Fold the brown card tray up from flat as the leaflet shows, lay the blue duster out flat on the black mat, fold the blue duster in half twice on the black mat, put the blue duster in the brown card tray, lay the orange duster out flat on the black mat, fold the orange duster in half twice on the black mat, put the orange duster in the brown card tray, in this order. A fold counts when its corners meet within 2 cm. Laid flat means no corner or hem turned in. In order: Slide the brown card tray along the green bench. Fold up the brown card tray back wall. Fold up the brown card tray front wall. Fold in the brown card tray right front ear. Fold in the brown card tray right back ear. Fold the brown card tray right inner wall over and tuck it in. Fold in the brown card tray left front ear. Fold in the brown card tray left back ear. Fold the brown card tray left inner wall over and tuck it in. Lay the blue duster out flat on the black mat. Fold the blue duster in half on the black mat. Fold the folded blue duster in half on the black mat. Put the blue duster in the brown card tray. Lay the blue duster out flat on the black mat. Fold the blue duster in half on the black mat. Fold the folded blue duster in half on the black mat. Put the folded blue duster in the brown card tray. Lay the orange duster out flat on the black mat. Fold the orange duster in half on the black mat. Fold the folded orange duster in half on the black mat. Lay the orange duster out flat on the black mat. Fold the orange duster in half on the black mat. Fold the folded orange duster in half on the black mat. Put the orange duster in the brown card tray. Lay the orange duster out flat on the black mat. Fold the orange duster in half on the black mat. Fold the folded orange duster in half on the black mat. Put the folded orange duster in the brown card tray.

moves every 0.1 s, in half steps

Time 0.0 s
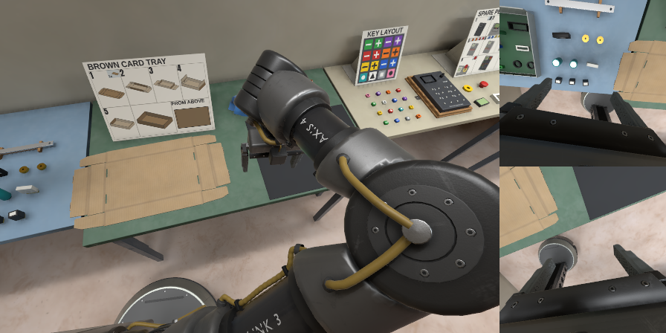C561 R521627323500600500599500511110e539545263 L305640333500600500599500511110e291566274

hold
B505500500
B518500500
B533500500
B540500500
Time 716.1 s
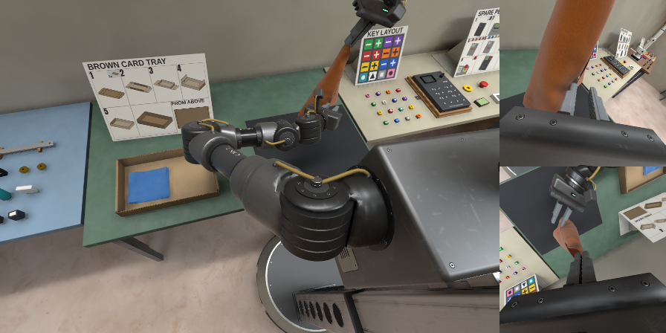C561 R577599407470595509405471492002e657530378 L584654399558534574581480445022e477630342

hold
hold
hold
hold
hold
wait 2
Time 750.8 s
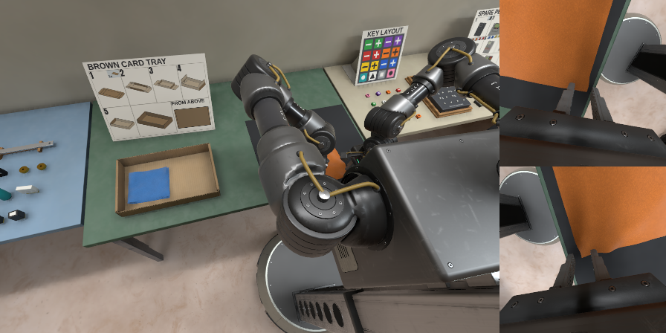C561 R612702357499600503473496596030e648602394 L555702340499600503530503405030e512603370

R500486498500500498505 L500486498500500500505
R499482504 L500480502
R497480506500500500500e495476503 L499480506
R499486506 L499486506
hold
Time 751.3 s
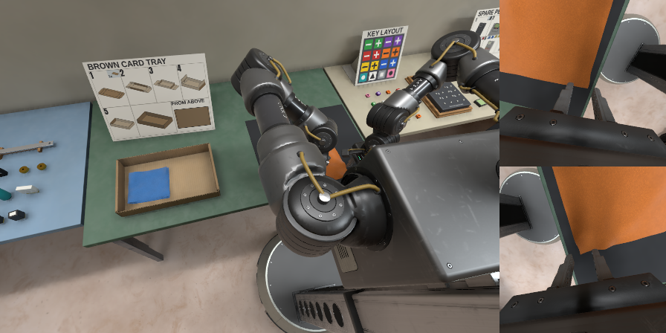C561 R611699358499600504473496596035e647598394 L555698341499600503530503405035e512599371

hold
hold
R498512502498502500504 L500514498
R496526501498504500500 L503526496498502500500
R496532501496504499500 L502532498496502499500
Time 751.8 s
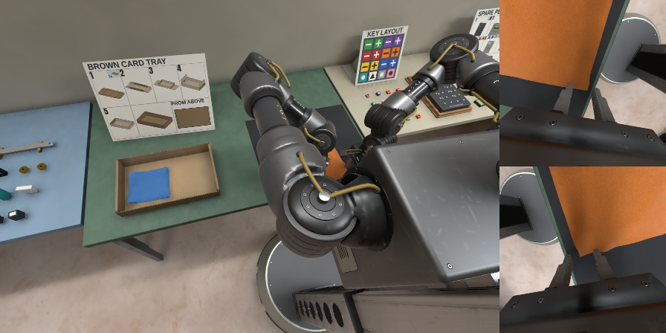C561 R611702358499600502475497597039e648600394 L555701341500600503530503404035e511602370

R496528501498504500500 L500528500496502499500
R496520499498504500500 L498522500
R498514498 L500514498
R498508498
R500508500498500500503
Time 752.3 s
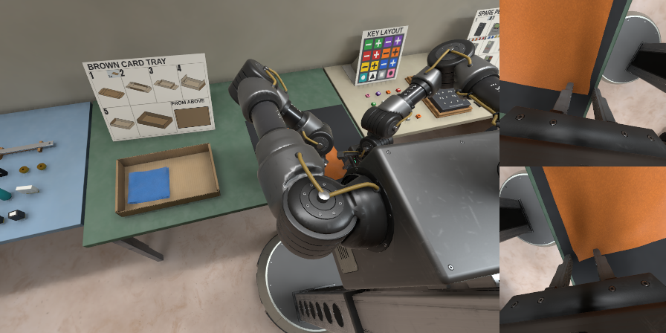C561 R610705358499600502477498597039e649603393 L555705341500600502529502404036e510605369

L500506500
hold
R500508500498500500495
hold
hold
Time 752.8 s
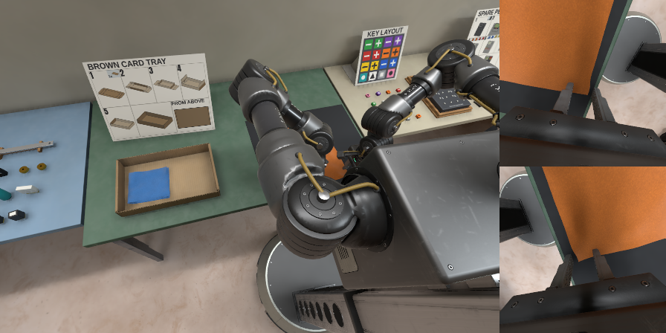C561 R610705359499600502477498597037e649603393 L555705341500600502529502404035e510605369

R500508502498500498494 L500506502498500500495
R499508504498500498489 L499506504498500500490
R501508506 L499506506
R501508506498500500494 L497506506498500500495
R501510508 L497506508
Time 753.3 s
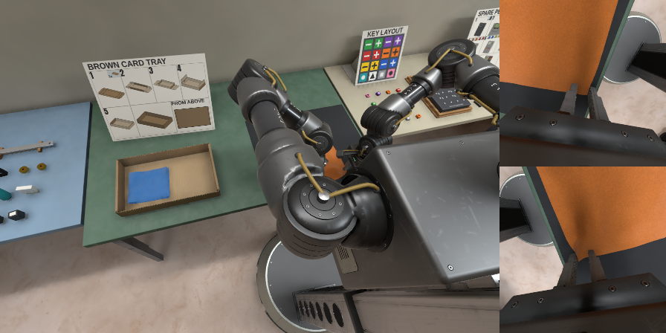C561 R610705359499600502477498597022e649603394 L555705342500600502529502404022e509605369

R499510508498500500494 L496506510498500500493
R498510510 L496506510
R499510508498500500495 L497506508498500500496
R498508510 L497506508
R501508508500500498497 L499506508500500500497
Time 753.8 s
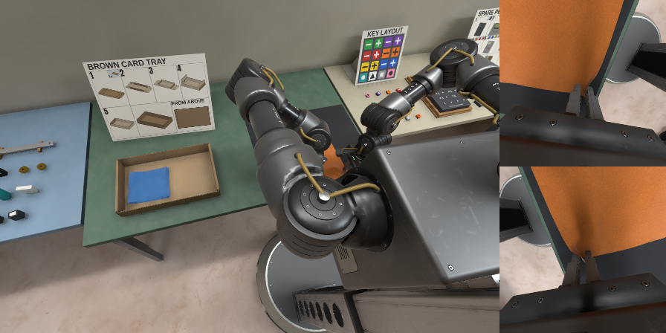C561 R609705361499600501476499597007e650602394 L554704343500600501529501404007e508605369

R500508510 L496506510
R500508510502500500500 L496506510502500500500
R498508510502500500500 L496506510502500502500
R499508508504500501500 L497506508504500503500
hold
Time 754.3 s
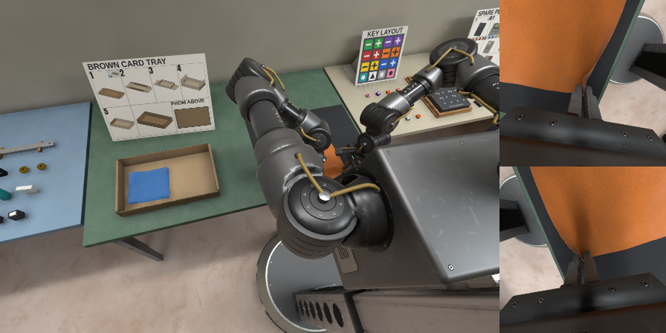C561 R609705362499600503476497597007e649602394 L554704345499600503528503404006e508604369

R501508504 L497506504
R501508504
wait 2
R501506504 L499504504
R501504504 L499500504
R501500504 L499498504500500500495
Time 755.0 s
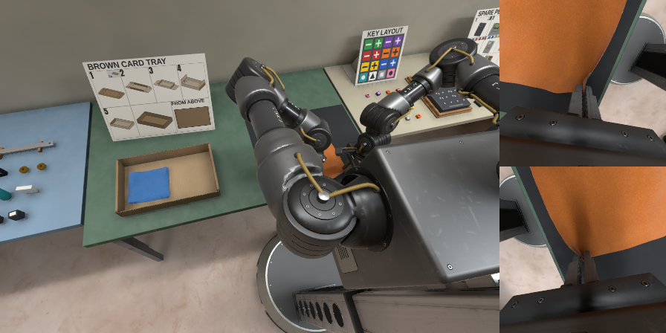C561 R609705363499600503476497597006e650602394 L554704345499600503528503404005e508604369

R501498504 L500494502
R502488502500500500495 L498486500
R500478502 L498476500
R499466506 L499466504
R497462508 L499462508
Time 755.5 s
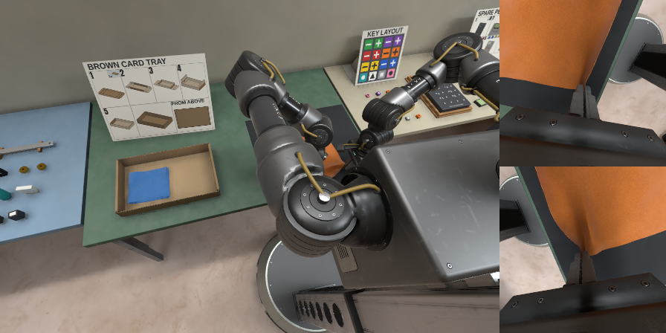C561 R609699364499600503476496597002e650599394 L554699346499600503528503404002e508600370

R499472508e495468503 L499472508
hold
L500498500
hold
hold
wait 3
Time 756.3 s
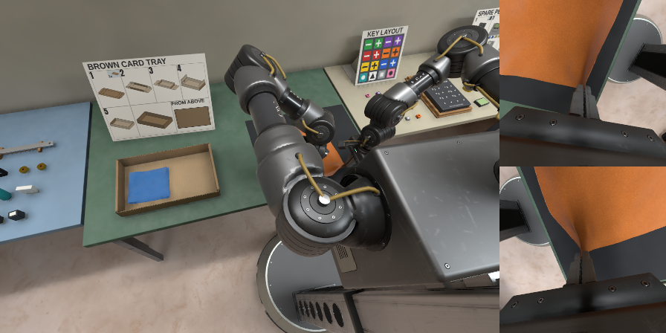C561 R609697364499600503476497597002e649595395 L553696346499600503528503404002e508597370

R493480515498500500500 L493480515496500499500e486470498
R488458532494498499500 L488458532494500499500
R483446550494498499500 L481446550492498497500
R483450554492498497500 L479450553490498496500
R479454563492498497500 L477456563490498496500
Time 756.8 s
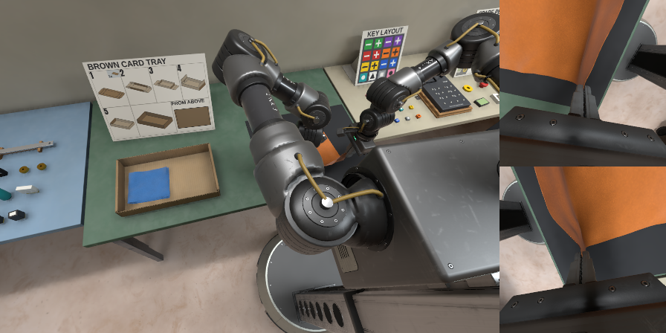C561 R606688373500600499475501597002e652586395 L550687355501600498529498404002e500586368

R478462567492498499500 L476464567492500499500
R477474573494498499500 L476474571492500499500
R475484577494498499500 L475482575492500499500
R473496576494498499500 L475496577492500499500e492488497
R474506579494498499500 L473508576492498499500
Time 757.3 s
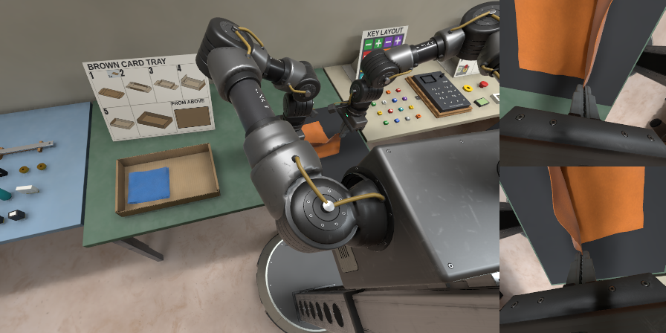C561 R600682391501600493474507596002e651581395 L544682372502600491529491405002e493580365

R477520575494496499500 L473520575492498499500
R478530571494496499500 L474530571492498499500
R479538563494498499500 L477538565492500499500
R478544559494498499500 L480542559492500497500
R481546550494498499500 L483546550494500497500
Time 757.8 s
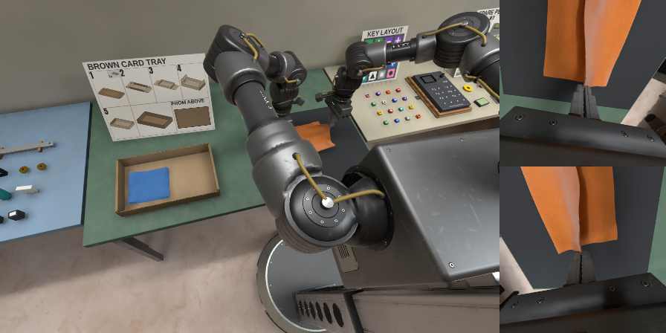C561 R595688406503599488472513595002e640588394 L539688388504599484530484406002e497585367

R485544542494498499500 L485544542494500499500
R488538534494498497500 L488540532492500499500
R491532527494498497500 L494532525492498499500
R493526519494498499500 L495526519492498499500
R494520513494498499500 L496520511494500499500
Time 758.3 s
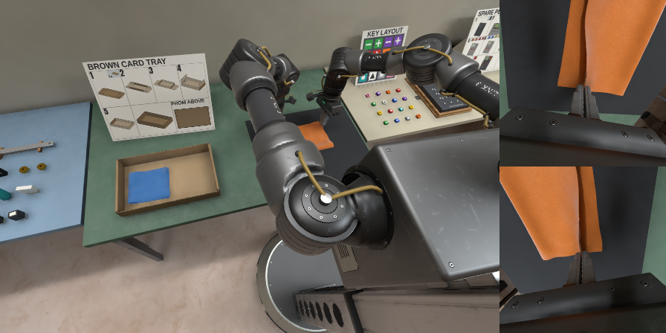C561 R592699416505598481470519593002e625598389 L536698397506597477530476408002e506594370

R497510508 L499510506496500499500
L500504502
hold
hold
R500500500
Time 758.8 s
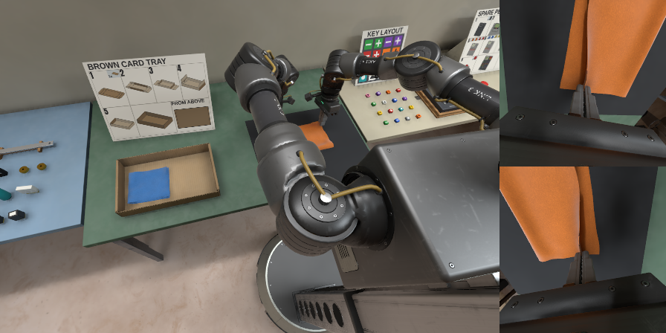C561 R591700417505598480470521593002e622601387 L535700398506597475530474408002e508596370

hold
hold
R498502502 L497502508
R497506506 L494506513e512516502
R497510508 L493510517
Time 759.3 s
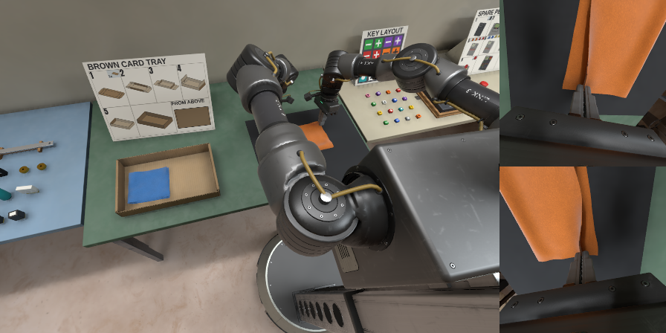C561 R591701418505598480470521593002e620602386 L534700400506597475530474408002e509597370

R496510510500500500515 L493510515500500500515
R496506510502500500508 L496508513502500500508
R496502511504500501516 L496504511504500501516
R496500513 L496502511
R496500513504500501511 L496500513506500503507
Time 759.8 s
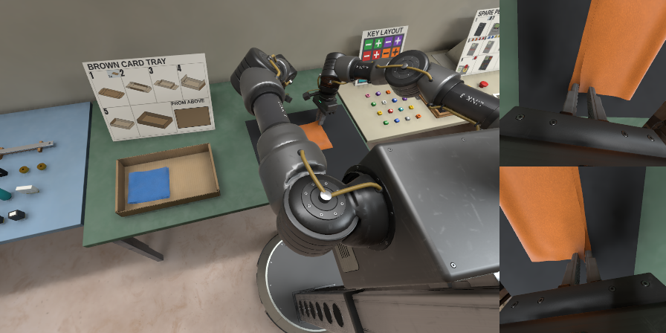C561 R590702421505598481470519593019e617605383 L533702403506597477530476408020e511599370

R496502513508500501500 L495502515510500504500
R495504515511500504500 L495502515514500502500
R495504515511500504500 L495504515514500502500
R495502515511500504500 L495502515513500504500
R493502515510500502500 L496504513513500504500
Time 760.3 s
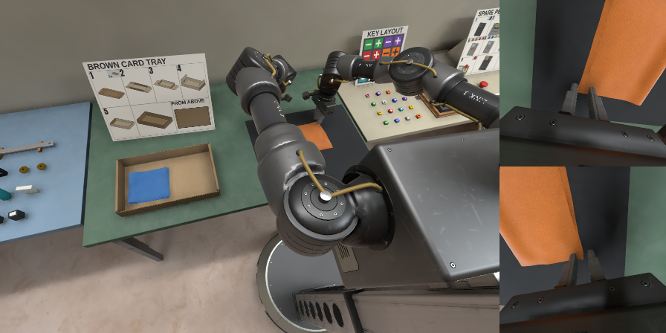C561 R589703424502599489469511595020e619604385 L532703407503599486531486406020e509598370

R495502515510500502500 L496502513512500502500
R494502513508500501500 L494502513510500502500
R496500511508500501500e513504506 L496498513510500502500
R496496510508500501500 L498496510508500501500
R499490508506500501503 L499490508506500501503
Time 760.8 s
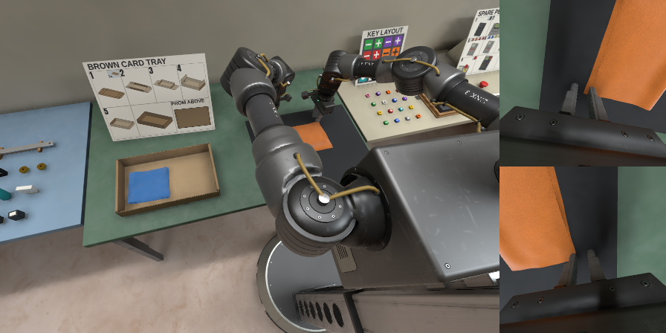C561 R587703427501600497469503595020e622604386 L531703410501600495531495405020e505598369

R499478506504500503500 L497478506506500501500
R500470500504500503510 L498468500506500501510
R503460494504500501500 L501460494506500501500
R504458490 L504460490504500501500
R503472492502500500500 L503472492
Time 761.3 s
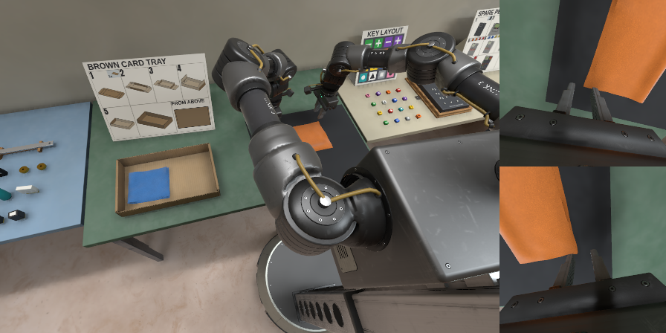C561 R588695427500600500469500595030e628597390 L531694410500600500531500405030e501592368

L501488496
hold
R500500500
hold
hold
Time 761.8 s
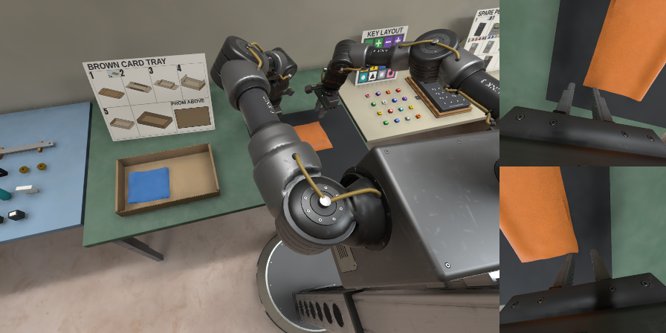C561 R588694427500600500469500595030e629595390 L531694410500600500531500405030e500591368

R515494496 L507500497500492500504
R532490491 L513500494500484500512
R553484485 L524500492500474502500
R567480477 L530500489500464502516
R569480465500500502500 L533500487500460500500
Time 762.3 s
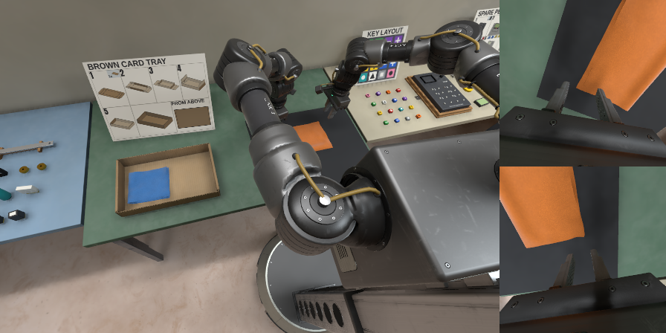C561 R598691423500600501469499595030e641591394 L536694408500600500550500413050e501592369

R565482454497500504504 L532500489500460500508
R555486442497502504500 L530500489500460500500
R548492435497502504500 L532502489500460500507
R540496430497502504500 L533502487500460500500
R535498427497504506500 L532502489500460500508
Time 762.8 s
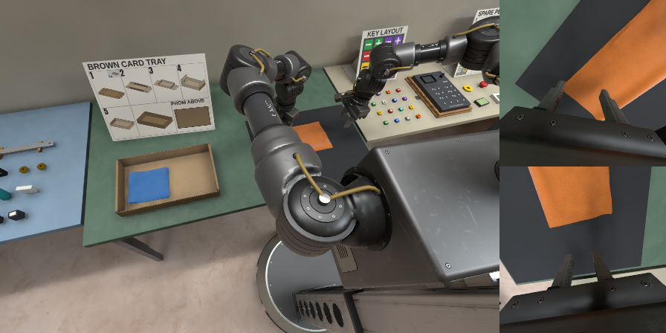C561 R611688408496600499471500596034e663588395 L544694405500600500576500435072e504596369

R531498424497504506500 L532500489500460500500e516508503
R532500422497504506500 L532502489500460500507
R530500422497502506500 L531502487500460500500
R528502422497502506504 L531504487500460500506
R526500421497502506500 L532504489500460500500
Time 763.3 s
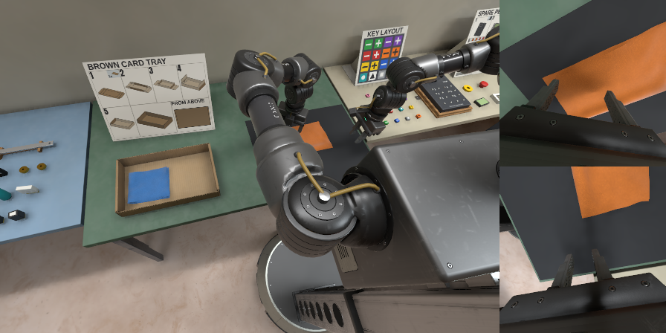C561 R618688389491600498473499596035e677590394 L552695402500600500594500465086e508599370

R526500421497504506500 L532508489500460500506
R528500422497504506500 L530508491500458500500
R527500424497504506500e530508491 L530508491500460500503
R523502437 L530512489500460500500
R516500456499502504500 L530514491500460500503e520516501
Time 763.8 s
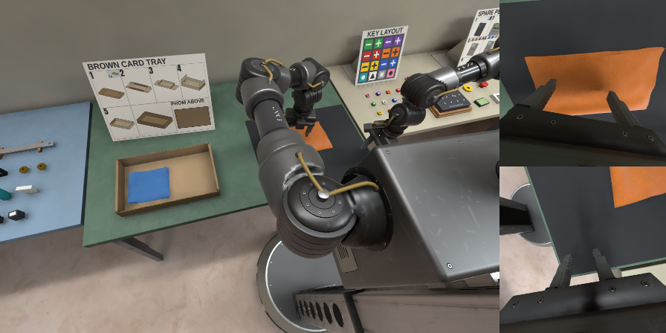C561 R624688371487599497476500597038e685593392 L559697400500600500600500500098e512604370

R506500475500500502503 L528516491500460500500
L526516492500462500500
L521514494500468500500
R500500500 L517512495500476500500
R500500500500500500495 L511516496500486500500
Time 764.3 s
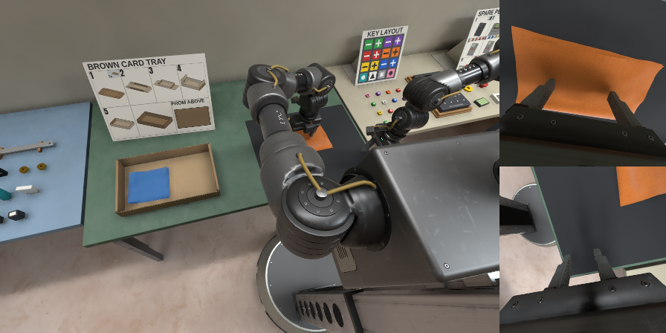C561 R625688369486599497476500597041e686594391 L565701398500600499596500527098e517609370

L504522499502496500505
L500522500
L500518500
L500510500500500500497
hold
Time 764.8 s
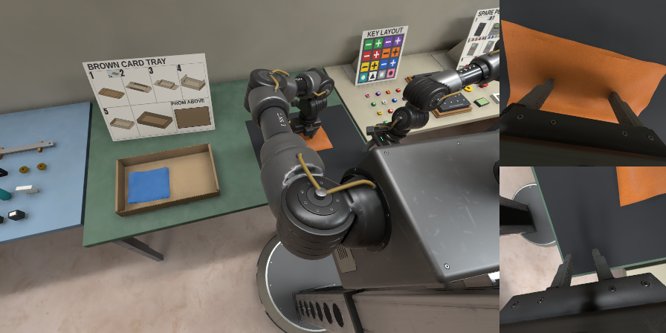C561 R625688369486599497476500597036e686594391 L565704398500600500596500528103e518611369

hold
hold
hold
hold
hold
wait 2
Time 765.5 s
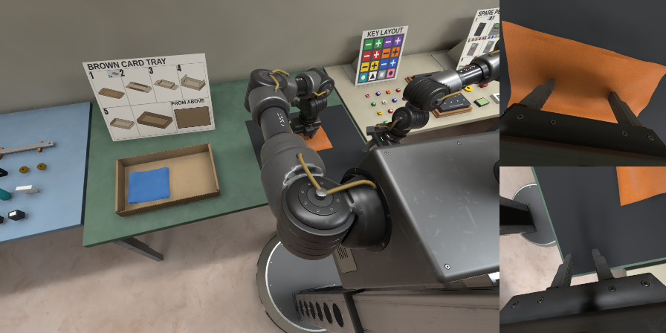C561 R625688369486599497476500597036e686594391 L565704398500600500596500528100e518611369

L498504498500502500500
L498504498500506500500
L500504498498514500500
L500504498498520500500
L501504496500524500500
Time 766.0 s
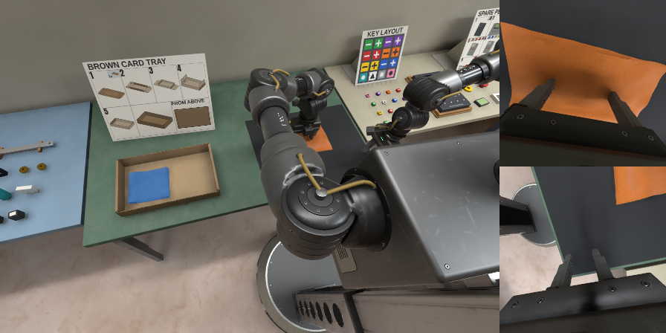C561 R625688369486599497476500597036e686594391 L565704398500600500598500518100e518611369

L501504494500528500500
L502504490500530500500
L502506490500532500500e504490501
L504506489500534500500
L504506487500538500500
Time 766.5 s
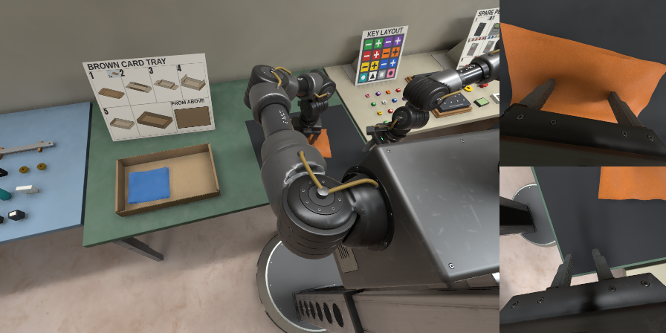C561 R625688369486599497476499597036e686593391 L566704396500600500600500493100e518609370

L505506483500538500500
L503506482500540500500
L505506483498540500500
L505504481498542500500
L507504481500542500500
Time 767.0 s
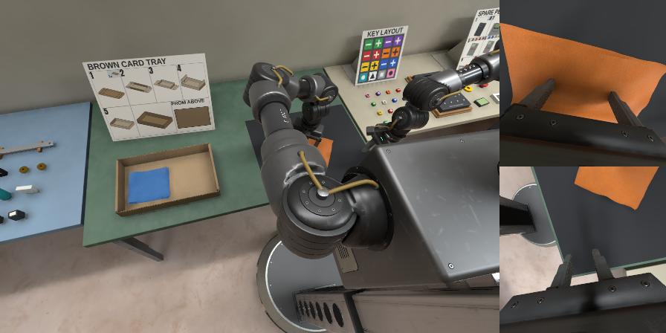C561 R625688369486599497476500597036e686594391 L567704392500600500592500460100e518607370

L508504479500542500500
L508504479500542500500
L506504479500542500500e506490503
L506506477500542500500
L508506477500542500500
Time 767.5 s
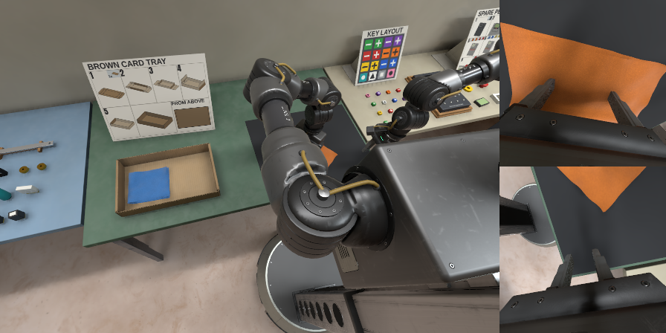C561 R625688369486599497476500597036e686594391 L569704388500600500575500434100e519605370

L508504477500540502500
L508504479500540502500
L506506479500538500500
L503506480500538500500
L503504482500534500500
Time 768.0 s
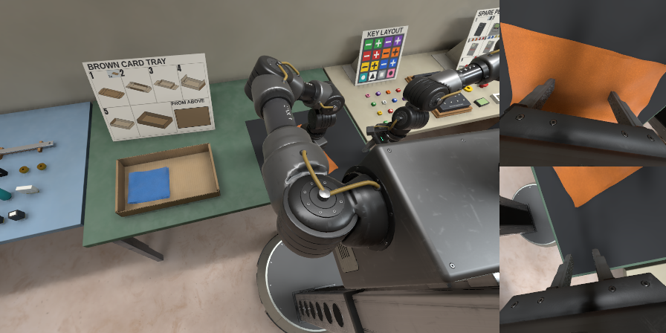C561 R625688369486599497476500597036e686594391 L571704382500600500547500412100e519604371

L503504484500532502500e510490504
L504504487500530502500
L504504489500528500500
L501504492500526500500
L499504494500522500500
